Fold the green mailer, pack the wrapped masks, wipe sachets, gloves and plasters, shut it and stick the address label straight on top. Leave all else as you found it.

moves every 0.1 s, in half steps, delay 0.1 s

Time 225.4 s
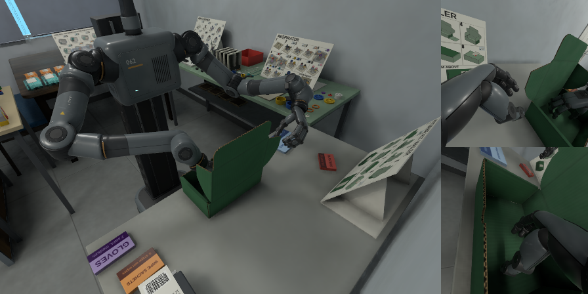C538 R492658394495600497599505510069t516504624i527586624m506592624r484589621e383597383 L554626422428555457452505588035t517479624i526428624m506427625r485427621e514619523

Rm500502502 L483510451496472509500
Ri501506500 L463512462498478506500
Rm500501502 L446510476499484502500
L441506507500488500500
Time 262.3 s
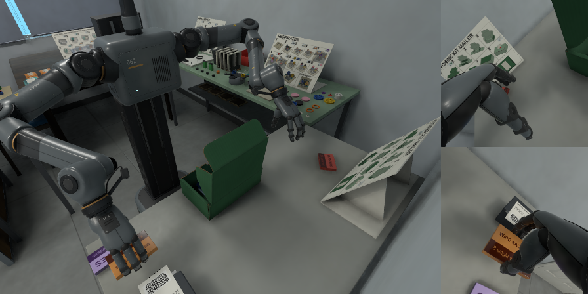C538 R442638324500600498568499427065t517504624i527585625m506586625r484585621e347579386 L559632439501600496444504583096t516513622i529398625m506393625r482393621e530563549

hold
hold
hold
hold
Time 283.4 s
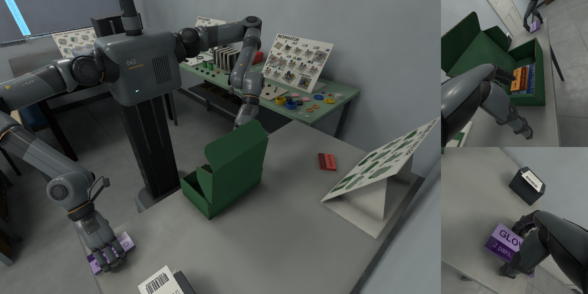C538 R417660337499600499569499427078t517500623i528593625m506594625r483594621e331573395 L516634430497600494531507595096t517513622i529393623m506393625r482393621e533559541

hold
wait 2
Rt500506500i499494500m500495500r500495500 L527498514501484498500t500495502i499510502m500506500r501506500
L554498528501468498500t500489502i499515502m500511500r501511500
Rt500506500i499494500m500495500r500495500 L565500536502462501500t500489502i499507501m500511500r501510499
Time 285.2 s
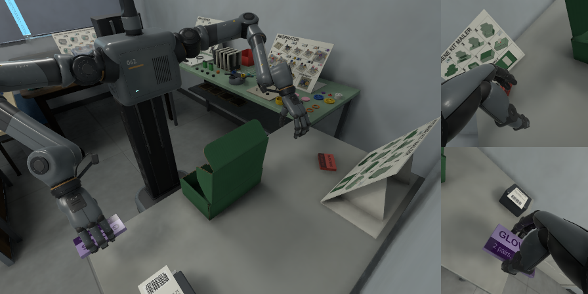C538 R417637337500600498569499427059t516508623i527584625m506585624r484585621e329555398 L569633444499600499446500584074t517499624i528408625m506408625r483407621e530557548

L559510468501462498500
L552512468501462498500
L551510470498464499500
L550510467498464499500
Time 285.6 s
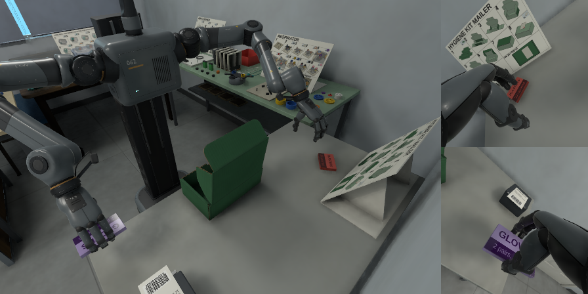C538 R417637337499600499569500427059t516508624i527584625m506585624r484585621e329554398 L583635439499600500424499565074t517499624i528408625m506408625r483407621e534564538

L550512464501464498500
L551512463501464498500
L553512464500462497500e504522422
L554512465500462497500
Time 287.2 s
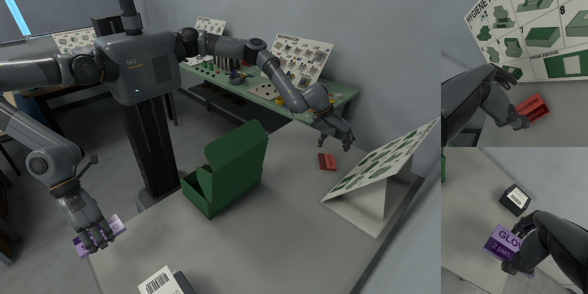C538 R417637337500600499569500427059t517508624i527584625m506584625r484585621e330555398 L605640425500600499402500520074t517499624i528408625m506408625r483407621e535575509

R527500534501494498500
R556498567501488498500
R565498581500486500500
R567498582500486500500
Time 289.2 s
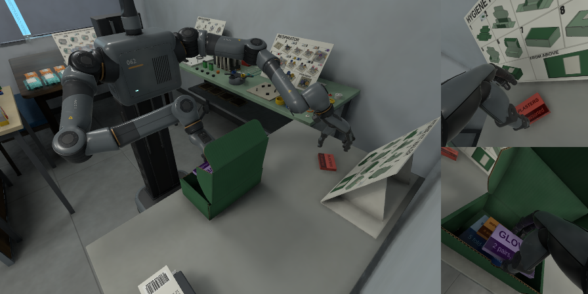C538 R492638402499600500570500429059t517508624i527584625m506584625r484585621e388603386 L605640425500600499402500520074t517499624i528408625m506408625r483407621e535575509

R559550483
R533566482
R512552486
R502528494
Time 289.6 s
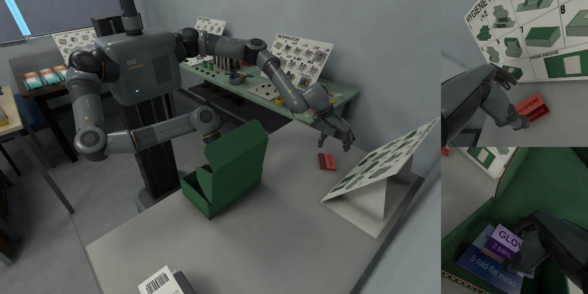C538 R504647400499600499567500426059t517508624i527584625m506584625r484585621e400605391 L605640425500600499402500520074t517499624i528408625m506408625r483407621e535575509

R498516499
R498512499
R498508499
L500500500
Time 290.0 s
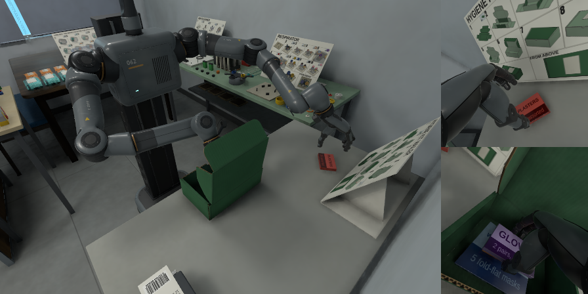C538 R504652399500600499567499426059t517508624i527584625m506584625r484585621e399607392 L605640425500600499402500520074t517499624i528408625m506408625r483407621e535575509

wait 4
R499500502
hold
hold
hold
Rt501509500i500495500m500498500r500499500
Rt500499500i500499500m500499500r500499500
Ri500501500m500501500r500501500
Rt500499500i500502500m500502500r500502500
Rt500499500i500502500m500503500r500503500
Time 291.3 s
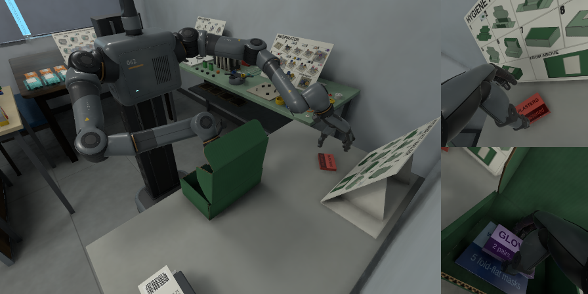C538 R504652399500600499567499426063t517506624i527585625m506586625r484586621e399607392 L605640425500600499402500520074t517499624i528408625m506408625r483407621e535575509

Rt500498500i500503500m500503500r500503500
Rt500493500i501507500m500507500r499507500
Rt500495500
hold
hold
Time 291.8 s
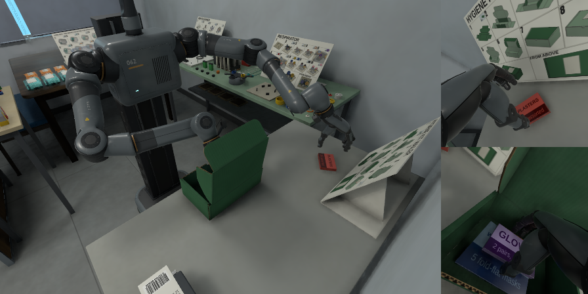C538 R504652399500600499567499426075t517501624i528592625m506592625r483592621e399607392 L605640425500600499402500520074t517499624i528408625m506408625r483407621e535575509

hold
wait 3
R496482502 L500516500
R491448506e502480487 L500544500
R482430512 L498566499
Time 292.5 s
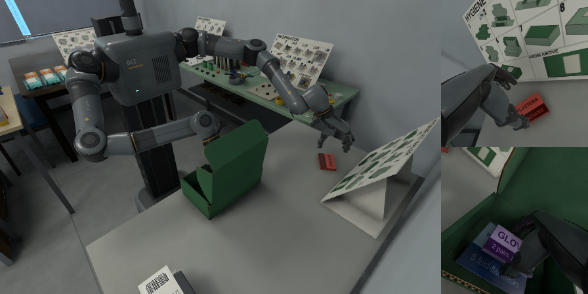C538 R503649400500600499567499426076t517500624i528593625m506593625r483593621e399607392 L605642425499600500402499520074t517499624i528408625m506408625r483407621e535575508

R466436517499498502500 L498570499
R445458522500496503500 L497562500
R428478522502492501500 L497546500
R438492518500492500500 L497534500
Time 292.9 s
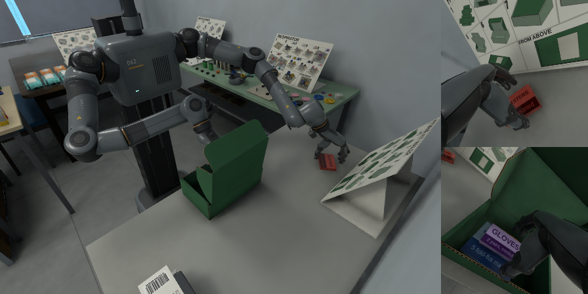C538 R497638403500600499568499427076t517500624i528593625m506594625r483593621e395604388 L605655425499600500402499520074t517499624i528408625m506408625r483407621e533583505

R470498508 L497524500
R493502503 L499516502
hold
L502504501
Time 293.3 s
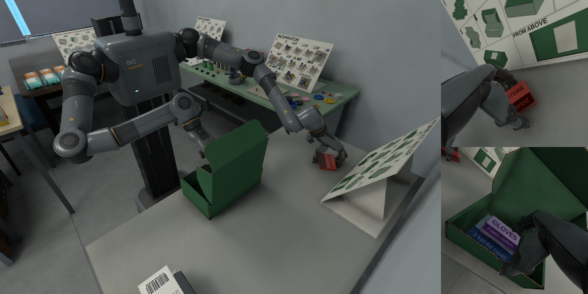C538 R488637405500600499571499429076t517500624i528593625m506594625r483593621e387604387 L604660425500600499402500520074t517499624i528408625m506409624r483407621e531586504

hold
Lm500498501
R479500485500496500500 Lt500496500i500505500m500505500r501506500
R439502464500488500500e418478484
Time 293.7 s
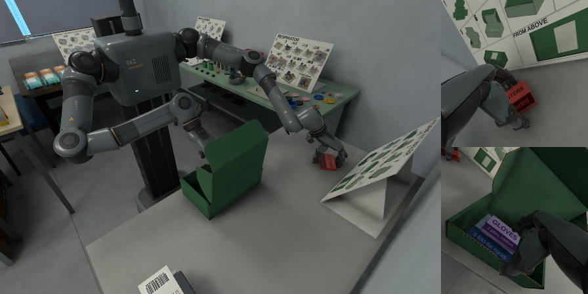C538 R488637405500600499571499430076t517500624i528593625m506594625r483593621e388604387 L604660425500600499402500520073t517498624i528408625m506409624r483407621e531586504

R411502446500482500500e379462483 Lt500496500i500505500m500505500r501506500
R403500439502480501500e367450491 Lt500496500i500505500m500505501r501506500
R409498435502484501500e376442503 Lt500496500m500505500
R415500430500488500500e387432511 Lt500496500i500505500m500505500r500505500
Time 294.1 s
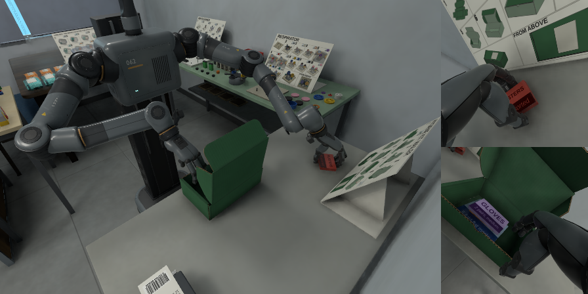C538 R469637393500600499579499439076t517500624i528593625m506594625r483593621e365597385 L604660425500600500402500520063t517494624i527415625m506414625r484416621e531586504

R420500426500490500500 L502496501t500496500i500505500m500505500r500505500
R423500421500492500500 L499484502m500505500r500505500
R442496412 L500458500t499500500i500500499m500500501r500500501e510470514
R470490400500506500500 L498428499t500494500i500502500m500501500r500501500
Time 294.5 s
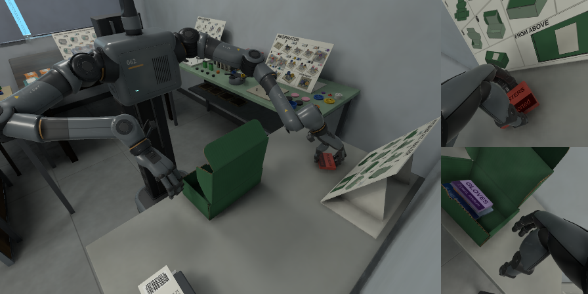C538 R452637377500600499583499445076t517500624i528593625m506594625r483593621e343582388 L604658425500600500402500520057t517493624i527419625m506419625r484420621e532585504

R491486391499510502500 L500410500t500487499i500505500m500502499
R499484387499512502500 L499408502t501482499i499508500m500504499r500502499
R499482387500512500500 L502428501t501484499r500502500
R497480387500510500500 L500466500t501483498i499510499m500506499
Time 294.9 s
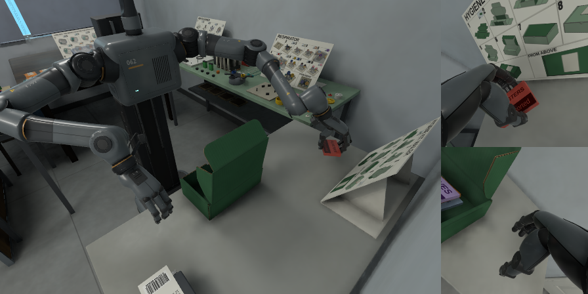C538 R450634354500600499579500439076t517500624i528593625m506594625r483593621e342576388 L604640425500600499402500520055t517490624i527418625m506419625r484420621e535576509

R497484414500508500500 L500492500
R499494460 Lr500503500
R499498492 Lm500506499
hold
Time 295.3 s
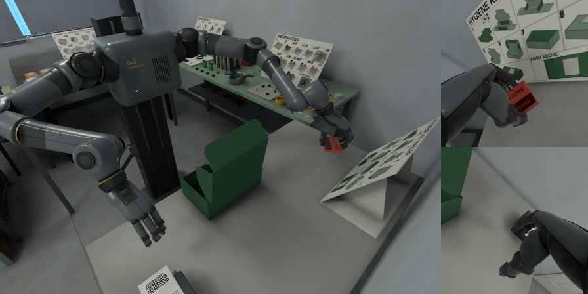C538 R449632339500600500577500436076t517500624i528593625m506594625r483593621e346576386 L604638425500600499402500520054t517490624i527419625m506419625r484420621e535574510

hold
hold
hold
L498502499
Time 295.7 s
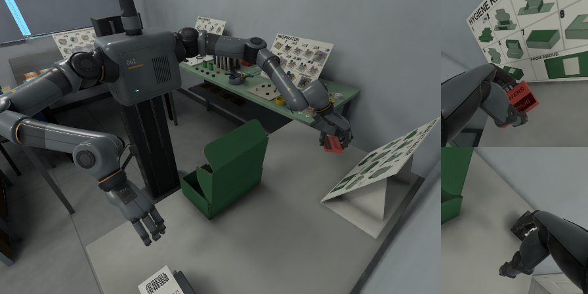C538 R449631339500600500577500436076t517500624i528593625m506594625r483593621e346576386 L604638425500600499402500520054t517490623i527419625m506419625r484420621e535574510

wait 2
R500500500
hold
L493500503500502500500
L454500509500516500500
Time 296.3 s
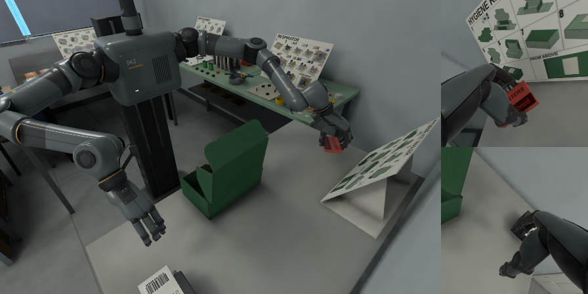C538 R449632339500600499577500436076t517500624i528593625m506594625r483593621e346576386 L604638425500600499402500520054t517490623i527419625m506419625r484420621e535574510

L413498519500530500500e508476579
L391496523499534502500e504472584
L389498522499536502500e498472575
L392500521499536502500
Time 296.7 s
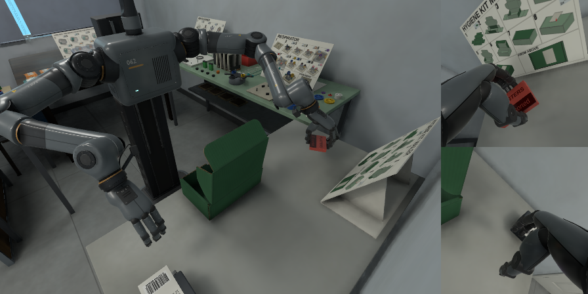C538 R449632339500600500577500436076t517500624i528593625m506594625r483593621e346576386 L588638428500600499407500537054t517490623i527419625m506419625r484420621e536570523

L393500523500536503500
L392500521502536501500
L392500521502536501500
L391500523500536503500
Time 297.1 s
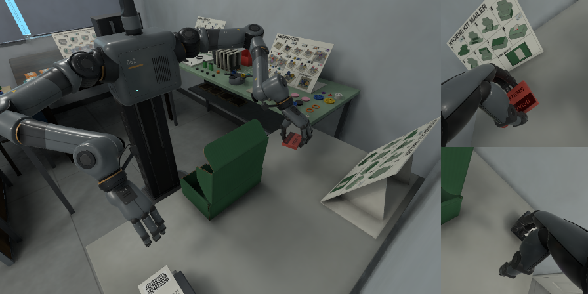C538 R449632339500600500577500436076t517500624i528593625m506594625r483593621e346576386 L565638433500600499420500560054t517490623i527419625m506419625r484420621e534566537

L391500523500536503500
L395500524500538503500
L398498523500536503500
L400498510500530500500
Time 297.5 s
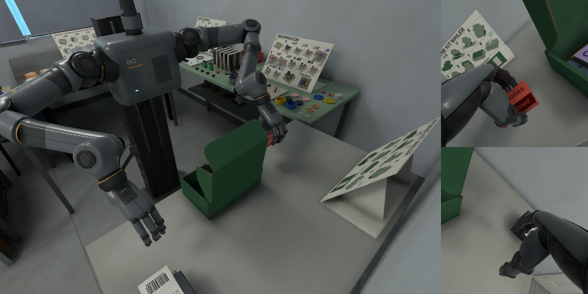C538 R449632339500600500577500436076t517500624i528593625m506594625r483593621e346576386 L541638438499600500439500580054t517490623i527419625m506419625r484420621e532563546

L401500491500522500500e504508488
L408502460e520526455
L417502434502498501500e526548418
Re500494500 L422502423502492501500e524556400
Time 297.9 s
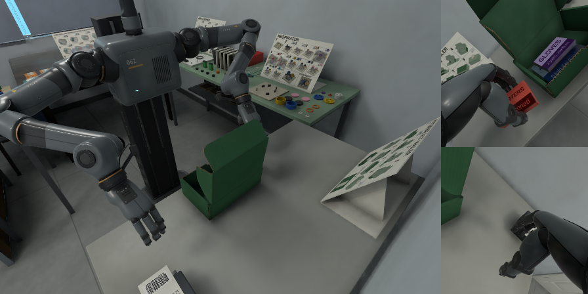C538 R449631340500600499577500436076t517500624i528593625m506594625r483593621e346576386 L520637436500600499453500588054t517490623i527419625m506419625r484420621e532564544

L425502420500488503500e514554390
L431502414500482500500e503550377
L441504407498478499500
L460506401498478499500
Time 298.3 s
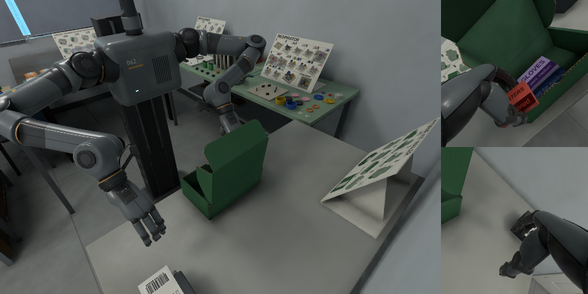C538 R449631339500600499577500436076t517500624i528593625m506594625r483593621e346575385 L506638421498600500447499585054t517490623i527419625m506419625r484420621e536576519

L479514402500480500500
L497536422500488500500
L508556447498494499500e478526455
L510548475
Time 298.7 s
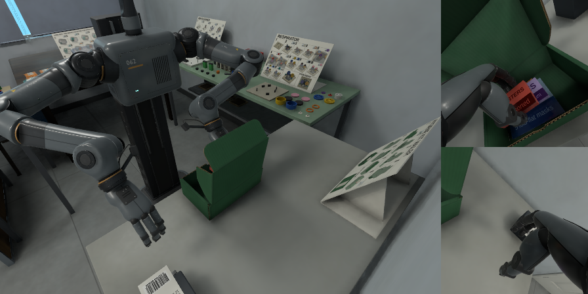C538 R449632339500600499577500436076t517500624i528593625m506594625r483593621e346575386 L499642399499600501434499575054t517490623i527419625m506419625r484420621e530584496

L506524495
L503514502
L502512501
hold
